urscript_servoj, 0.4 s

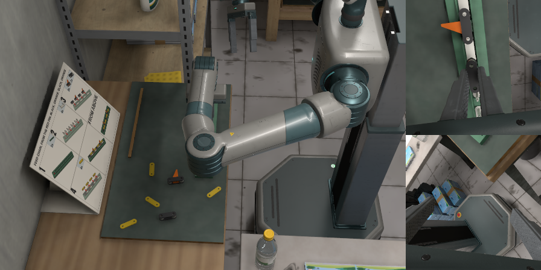R joints 46 83 -55 135 -65 59 -172, 359 -247 105, -8 68 -73, 51 -60 -61, 128. L joints 89 28 -93 121 87 -87 2, 481 76 70, 0 0 -100, -100 1 0, 15. Torso joints 693. Base. Camera 399 1239 1496, 5 -61 -79, -100 -5 -3
servoj([0.7989, 1.4498, -0.9564, 2.3640, -1.1392, 1.0312, -3.0055]) # right
rq_move(0) # right
servoj([1.5451, 0.4964, -1.6223, 2.1136, 1.5186, -1.5271, 0.0382]) # left
rq_move(225) # left
set_torso([0.693])
set_base([0.000, 0.000, 0.0000])

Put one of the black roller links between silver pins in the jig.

servoj([1.5353, 0.4927, -1.6281, 2.1106, 1.5060, -1.5226, 0.0394]) # left
rq_move(236) # left
set_base([0.000, 0.000, -0.0003])
